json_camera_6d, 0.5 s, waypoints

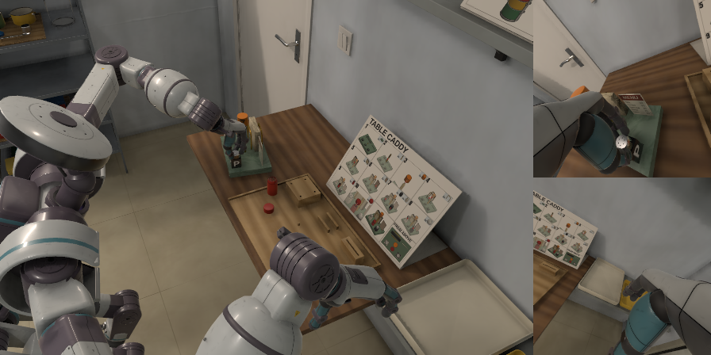R 163 265 879, 0 74 67, 96 -19 21, 119, tips 21 -14 152, 30 130 154, 6 130 155. L -116 -94 1647, -1 74 68, -55 56 -62, 23, tips 21 -37 153, 34 -80 155, 9 -80 155. Camera 1122, 0 -74 -67
{"right": {"position": [0.163, 0.265, 0.879], "rotation": [-0.280, -0.644, 0.712, 0.960, -0.188, 0.208], "gripper": 0.119, "thumb": [0.021, -0.014, 0.152], "index": [0.030, 0.130, 0.154], "middle": [0.006, 0.130, 0.155]}, "left": {"position": [-0.116, -0.094, 1.647], "rotation": [0.832, 0.381, -0.403, -0.554, 0.558, -0.618], "gripper": 0.023, "thumb": [0.021, -0.037, 0.153], "index": [0.034, -0.080, 0.155], "middle": [0.009, -0.080, 0.155]}}

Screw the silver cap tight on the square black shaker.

{"right": {"position": [0.162, 0.264, 0.880], "rotation": [-0.280, -0.643, 0.713, 0.960, -0.187, 0.208], "gripper": 0.119, "thumb": [0.021, -0.013, 0.152], "index": [0.030, 0.130, 0.154], "middle": [0.006, 0.130, 0.155]}, "left": {"position": [-0.116, -0.094, 1.648], "rotation": [0.121, 0.666, -0.736, -0.993, 0.077, -0.093], "gripper": 0.008, "thumb": [0.022, -0.050, 0.149], "index": [0.033, -0.072, 0.153], "middle": [0.009, -0.074, 0.153]}}
